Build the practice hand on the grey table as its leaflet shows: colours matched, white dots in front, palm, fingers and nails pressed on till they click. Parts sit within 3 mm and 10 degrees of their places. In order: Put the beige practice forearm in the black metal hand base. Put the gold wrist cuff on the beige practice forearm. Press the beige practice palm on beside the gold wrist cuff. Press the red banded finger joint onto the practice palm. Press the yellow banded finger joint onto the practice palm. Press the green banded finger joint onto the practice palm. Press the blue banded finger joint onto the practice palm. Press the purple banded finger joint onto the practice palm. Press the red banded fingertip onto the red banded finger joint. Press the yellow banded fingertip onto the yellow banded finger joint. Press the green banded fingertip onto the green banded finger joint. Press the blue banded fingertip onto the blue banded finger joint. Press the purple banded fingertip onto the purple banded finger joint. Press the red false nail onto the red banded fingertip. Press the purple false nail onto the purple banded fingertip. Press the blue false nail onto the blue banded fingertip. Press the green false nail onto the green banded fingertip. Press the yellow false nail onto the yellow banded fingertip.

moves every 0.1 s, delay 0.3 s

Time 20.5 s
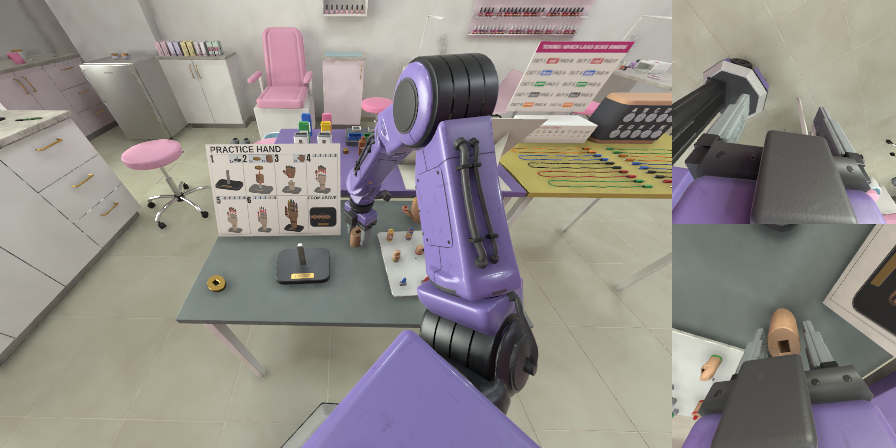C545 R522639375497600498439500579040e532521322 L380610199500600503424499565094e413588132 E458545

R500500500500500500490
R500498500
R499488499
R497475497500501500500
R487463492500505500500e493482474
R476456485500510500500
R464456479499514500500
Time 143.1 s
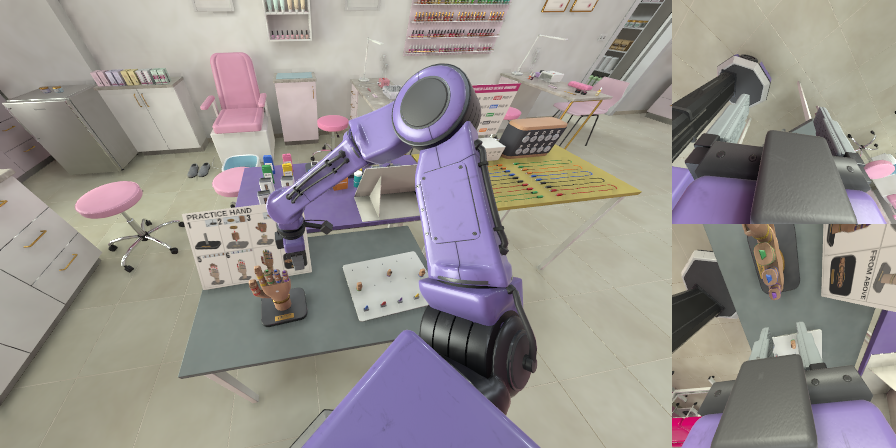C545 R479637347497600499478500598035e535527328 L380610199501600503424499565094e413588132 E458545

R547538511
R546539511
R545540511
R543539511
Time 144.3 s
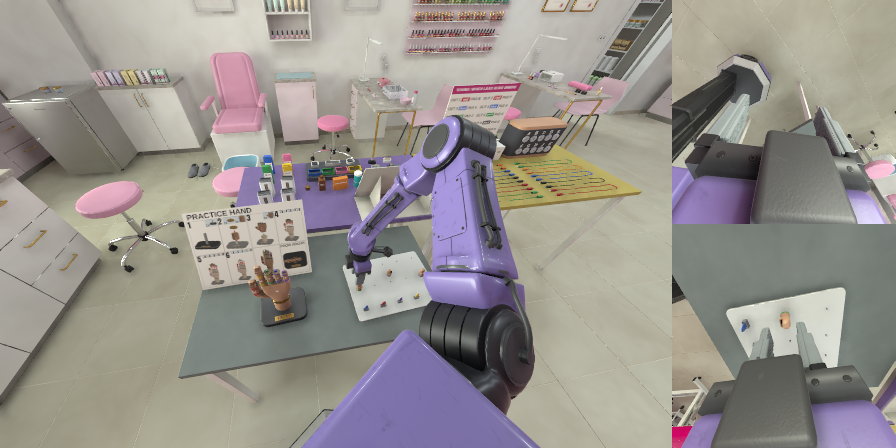C545 R524676358497600499477500597035e553545340 L380610199500600503424499565094e413588132 E458545

R501505501
hold
hold
R500500500
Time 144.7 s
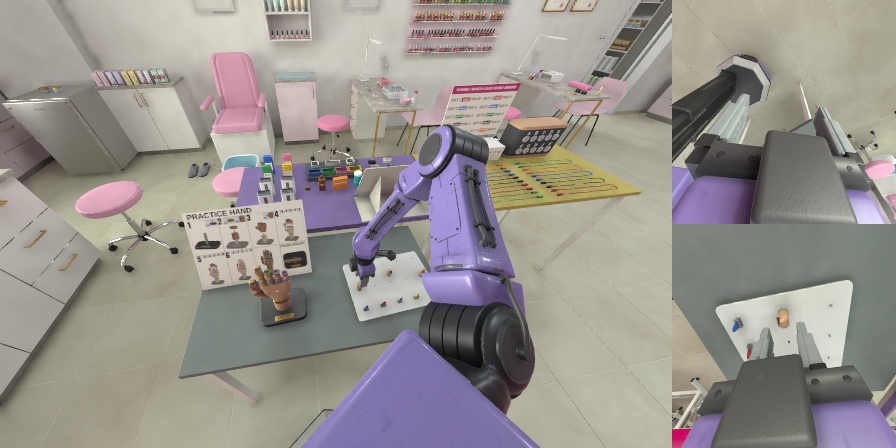C545 R527681359497600499477500597035e553550342 L380610199500600503424499565094e413588132 E458545

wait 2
R500511499
R499521499
R499527499
R499526500
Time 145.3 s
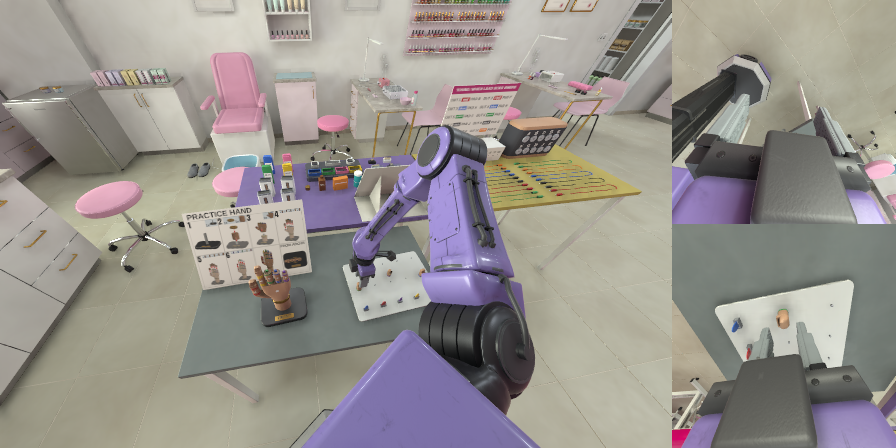C545 R527681359497600499477500597035e553550342 L380610199500600503424499565094e413588132 E458545

R500520500
R500514500
R500508500
hold
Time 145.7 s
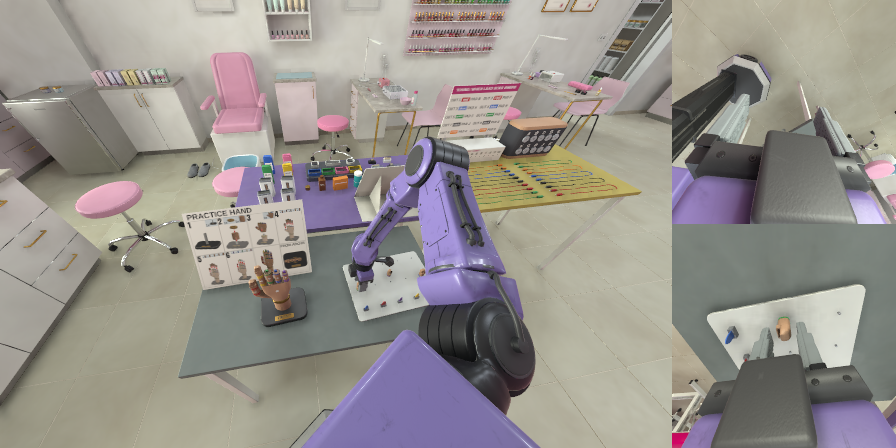C545 R527690358497600499477500597035e548557344 L380610199500600503424499565094e413588132 E458545

hold
hold
hold
R500500500500500500464
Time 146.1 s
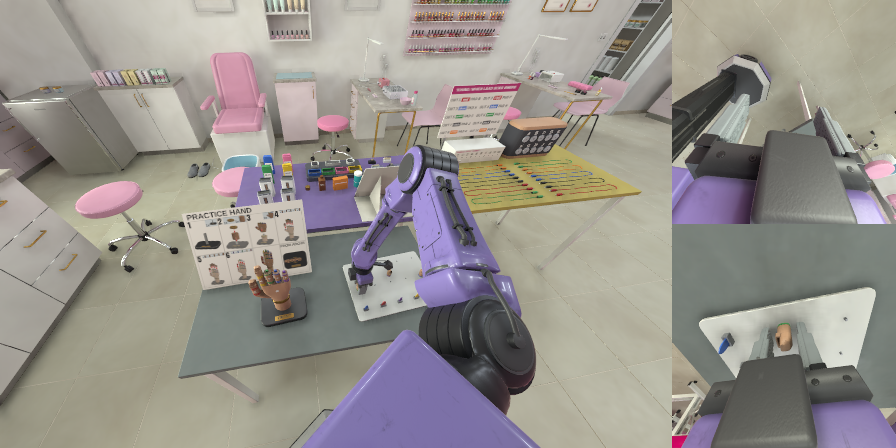C545 R526694358497600499477500597035e546560345 L380610199500600503424498565094e413588132 E458545

hold
hold
hold
hold
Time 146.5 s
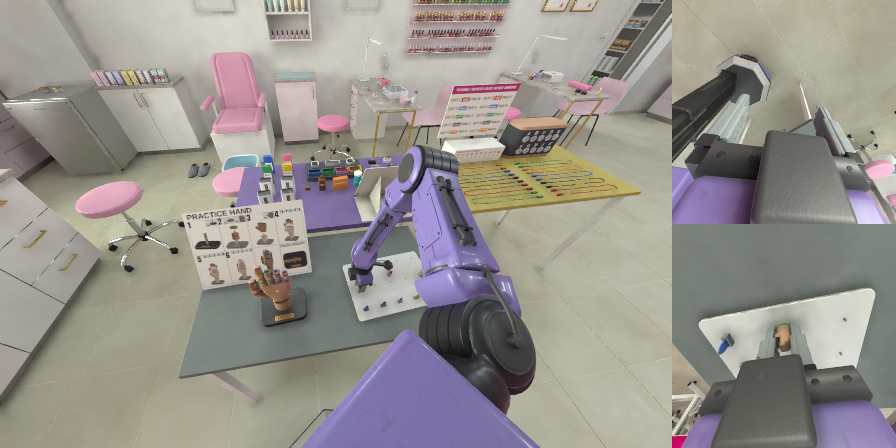C545 R526694358497600499477500597018e546560345 L380610199500600503424499565094e413588132 E458545

hold
R500494499
R500483499
R494469499e512475493
R486457497e512468490
R476451494e506464487
R467450490e499463485
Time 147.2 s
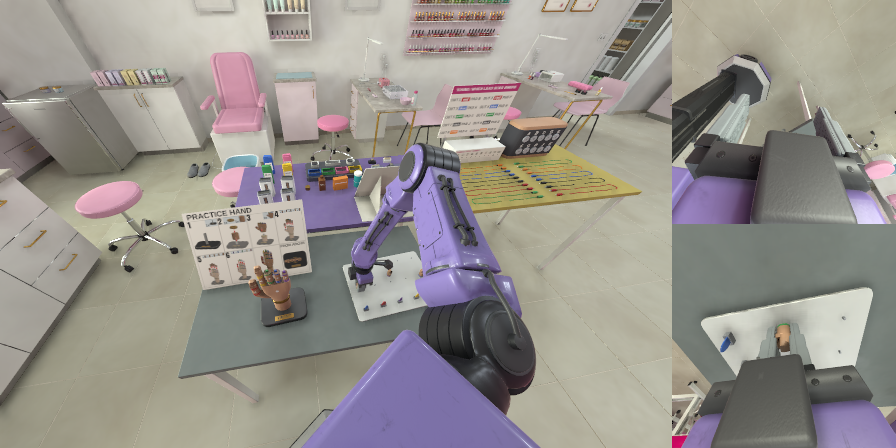C545 R526692358497600499477500597018e546558345 L380610199500600503424499565094e413588132 E458545

R461452489e494468485
R457452489e493471485
R455454490
R454456489
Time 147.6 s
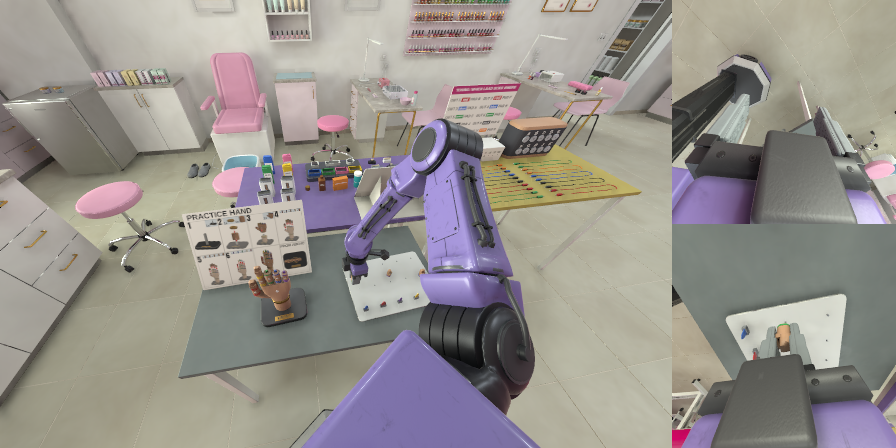C545 R519675357496600500477499597018e549545341 L380610199500600503424499565094e413588132 E458545

R452458488
R451458487
R450459487
R451460487
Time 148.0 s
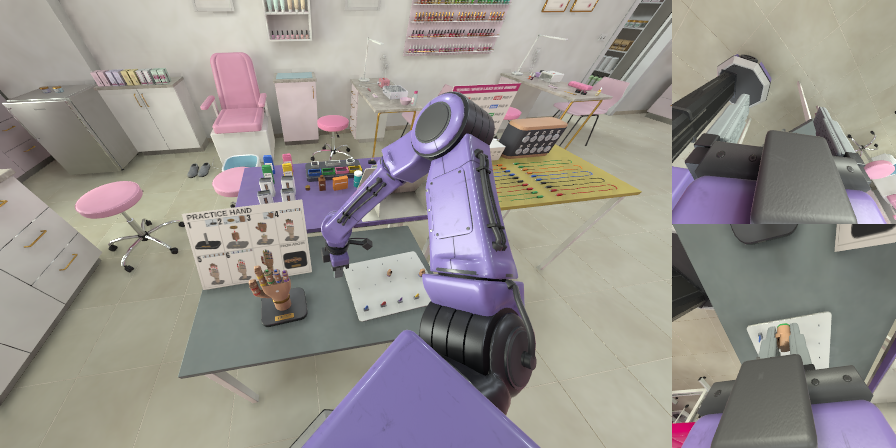C545 R503658353497600500478500597018e545535335 L380610199500600503424499565094e413588132 E458545

R451461487e482490490
R451462487e481492490
R453465488e479494490
R457470489e478495490
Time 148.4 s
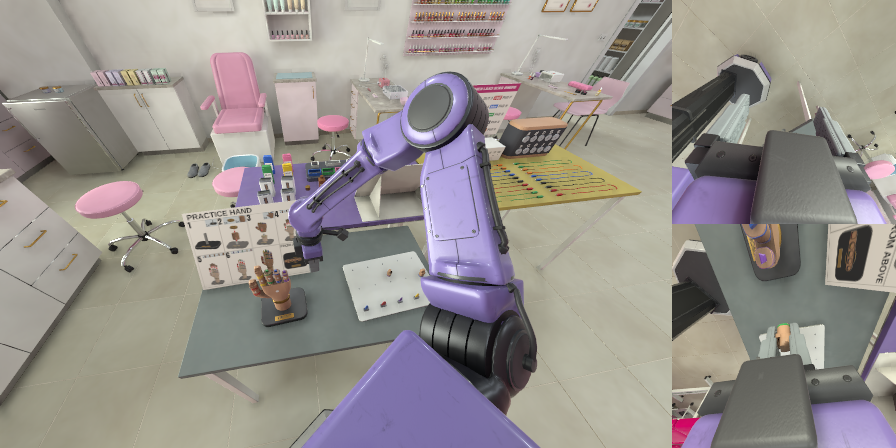C545 R485643348497600500477500597018e538529330 L380610199500600503424499565094e413588132 E458545

R461476491500501500500e479498492
R466482491e480500494
R472489493e482502495
R480497495e485503497
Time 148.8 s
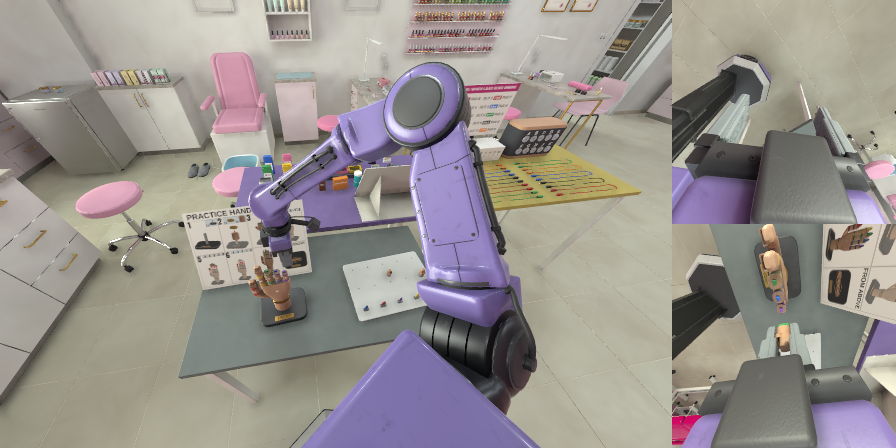C545 R467629343497600499477500597018e530526326 L380610199500600503424499565094e413588132 E458545

R487504498
R494509500
R498511501
R500511500
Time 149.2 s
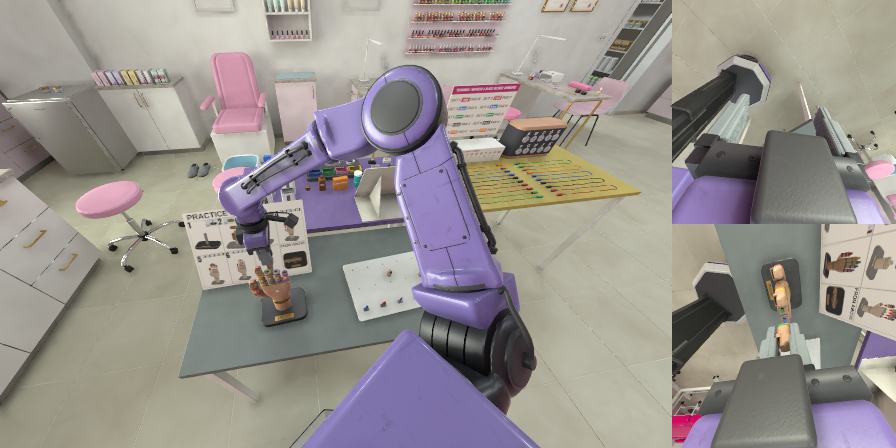C545 R456625341498600500478500598018e523526324 L380610199500600503424499565094e413588132 E458545

R501509499
R501506499
R500503500
R500501500
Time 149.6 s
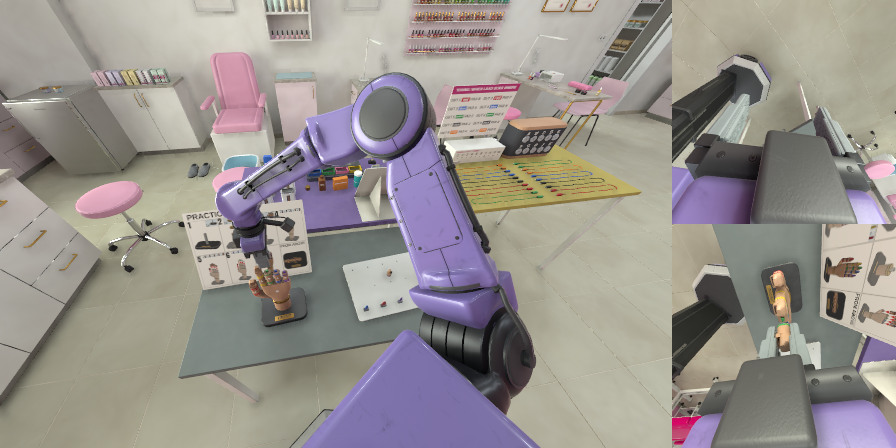C545 R455628341497600499478500598018e521528324 L380610199500600503424499565094e413588132 E458545

hold
hold
hold
hold
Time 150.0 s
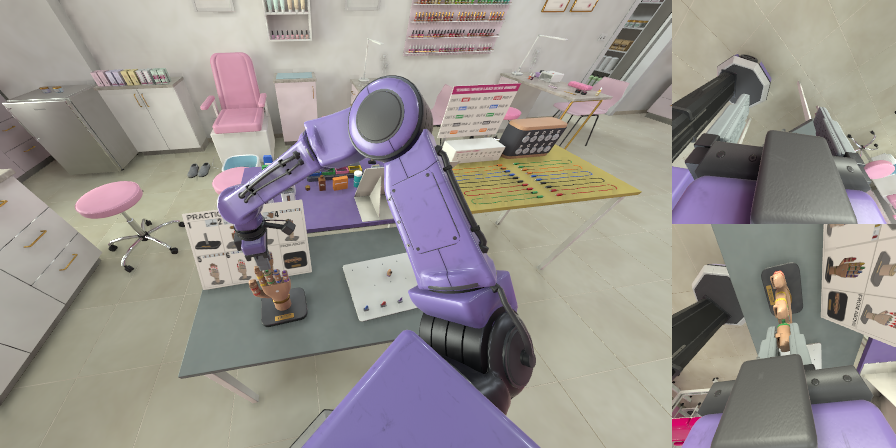C545 R455630340497600499478500598018e520529325 L380610199500600503424499565094e413588132 E458545

R500501500
R500503500
R500505500
R500506500
R500506500
R500506500
R500506500
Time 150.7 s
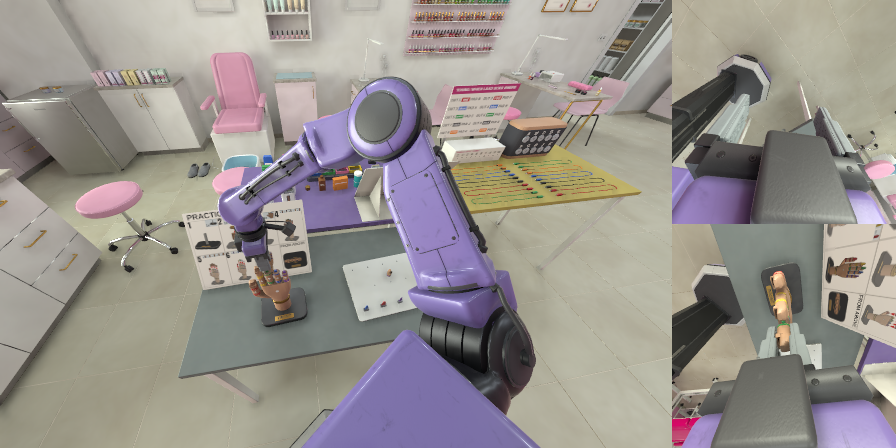C545 R455631340497600499478500598018e520529325 L380610199500600503424499565094e413588132 E458545

R500506500
R500506500
R501506500
R501506500
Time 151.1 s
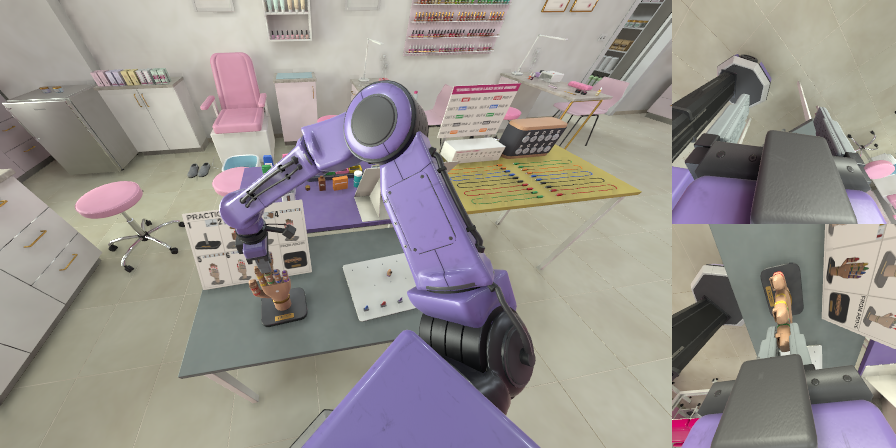C545 R455633340497600499478500598018e519530325 L380610199500600503424499565094e413588132 E458545

R501506500
R500507500
R500508500
R500510500
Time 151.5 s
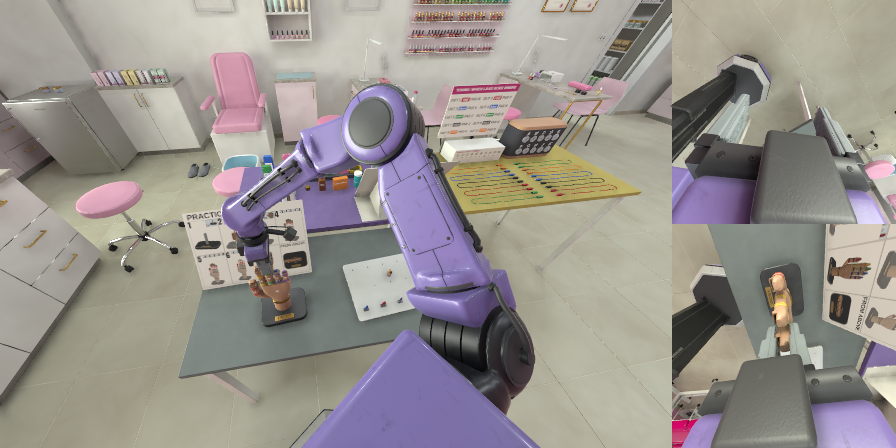C545 R455635340497600500478500598018e518531326 L380610199500600503424499565094e413588132 E458545

R500511501
R500510501
hold
R501507500
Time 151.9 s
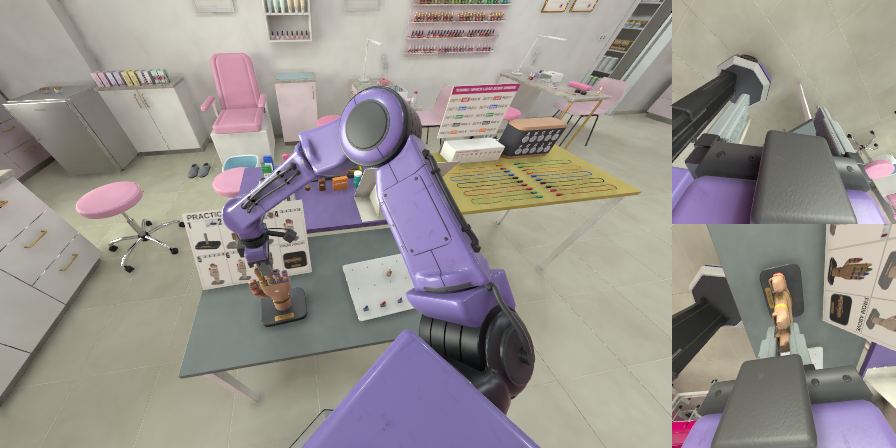C545 R454637341497600500478499598018e517532326 L380610199500600503424498565094e413588133 E458545

R501505501499500500500
R501503501
R501501501
R501500500
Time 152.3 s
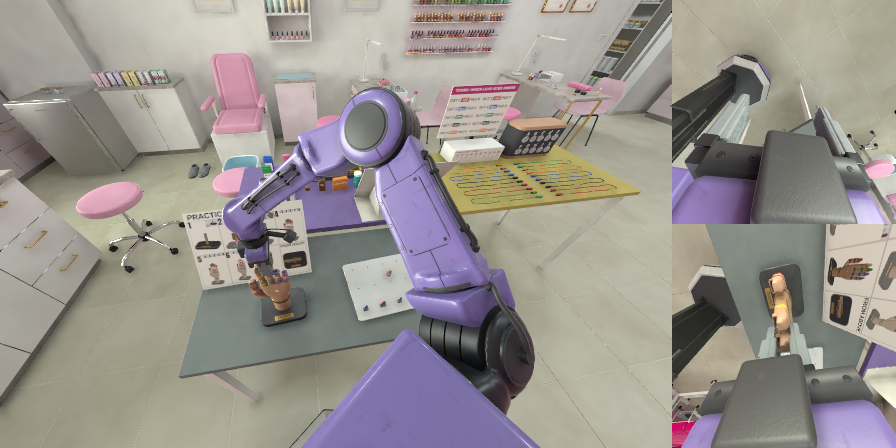C545 R454637341497600500478499598018e516532326 L380610200500600503424498565094e413588133 E458545

hold
hold
R500500500500500500515
hold
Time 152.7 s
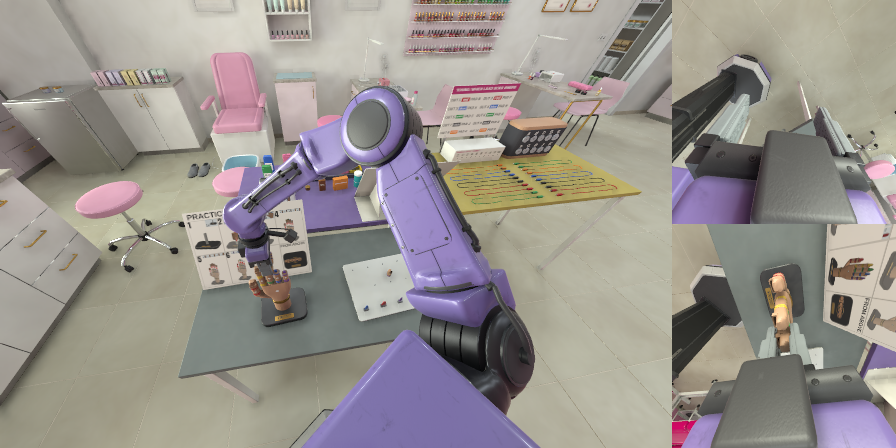C545 R455637340497600499478500598018e518532326 L380610199501600503424499565094e413588132 E458545

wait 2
R500498500
R500489500
R500477501
R501461501
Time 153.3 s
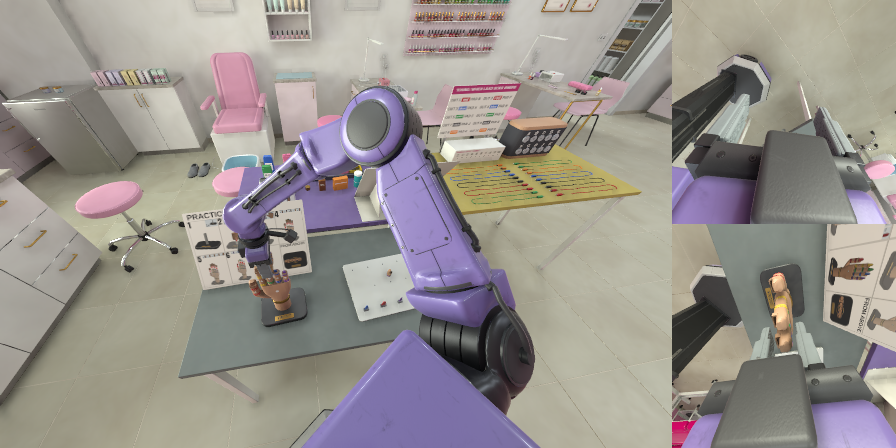C545 R455637340497600499478500598033e517532326 L380610199500600503424499565094e413588132 E458545

R504452502
R521461506e531483496
R541479510e542487502
R556498512e548492505
